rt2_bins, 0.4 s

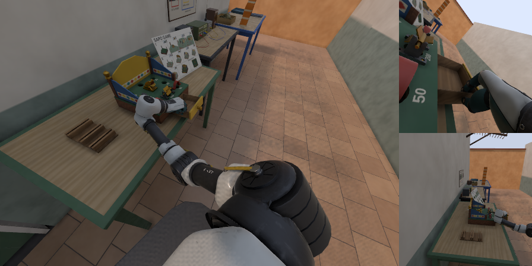R 533 -421 64, -11 -43 -90, -7 -90 44, 0, tips 10 41 123, 23 50 125, 9 57 127, -9 41 58, -20 39 54. Base. Head -46 46. Camera 109 -61 573, 39 -50 -78, -71 -70 9

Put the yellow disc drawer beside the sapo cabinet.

0 131 127 128 120 125 128 255 128 128 128 128 128 128 128 128 128 128 128 128 128 128 128 128 128 128 128 128
